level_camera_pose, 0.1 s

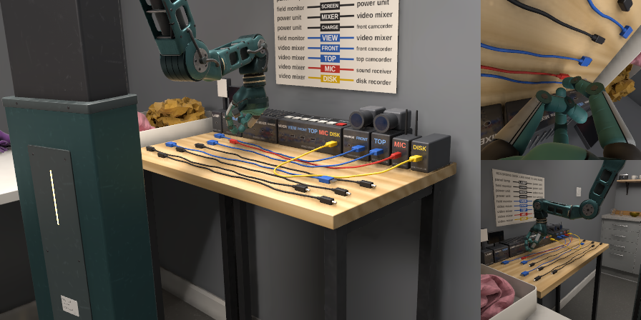R -16 309 1487, -32 82 47, -46 -57 68, 19, tips 0 29 105, 10 6 153, -11 6 152. Base. Camera 355, -1 26 97, 100 5 0
R496577622468582547454443568019t500500500i500500500m500500500 B500500500

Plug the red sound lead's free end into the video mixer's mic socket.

R496580622467582547453443567019t500499499i500500501
